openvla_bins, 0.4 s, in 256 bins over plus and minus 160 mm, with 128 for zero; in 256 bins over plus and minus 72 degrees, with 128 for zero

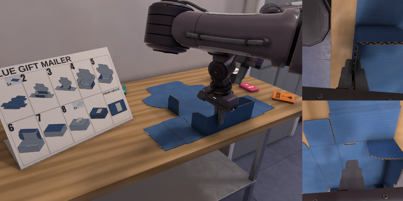R 370 -82 990, -31 91 27, 50 40 -77, 0. L 245 73 838, 11 85 52, -51 -40 76, 2. Base. Camera 498, 1 -89 -46

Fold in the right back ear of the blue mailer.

130 125 132 127 127 129 0 128 128 128 128 128 128 0 128 128 128
